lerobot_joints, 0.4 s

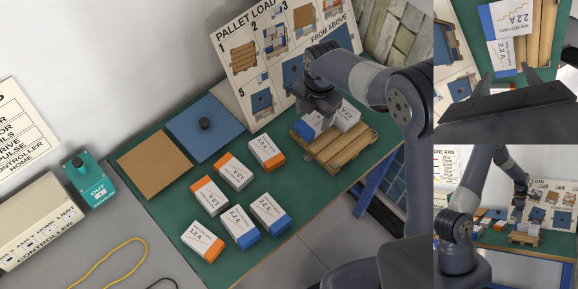R joints -13 41 83 0 55 65, 526 110 94, 1 0 -100, -78 -62 -1, 68. Torso joints 530. Camera -82 361 1108, 49 -1 -87, -14 -99 -7
{"j1.pos": -13.2, "j2.pos": 40.7, "j3.pos": 83.4, "j4.pos": 0.1, "j5.pos": 55.5, "j6.pos": 64.7, "grip.pos": 62, "t1.pos": 530.0}

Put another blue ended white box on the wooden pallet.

{"j1.pos": -20.6, "j2.pos": 36.4, "j3.pos": 89.7, "j4.pos": 0.1, "j5.pos": 53.9, "j6.pos": 54.7, "grip.pos": 62, "t1.pos": 530.0}
